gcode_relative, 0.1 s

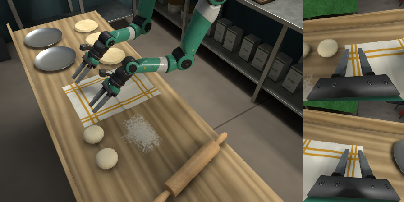R 514 -98 59, 78 4 -62, 6 -100 0, 31. L 513 118 58, 78 -1 -62, -2 -100 0, 30. Base. Camera 665 839 825, -36 -59 -72, -85 53 0

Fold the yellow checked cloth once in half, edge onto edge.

T1 G91 G1 X6.5 Y-1.6 Z-2.7 A0.1 B1.1 C0.0 S31.0
T2 G91 G1 X6.5 Y0.8 Z-2.8 A0.1 B1.1 C0.5 S30.3
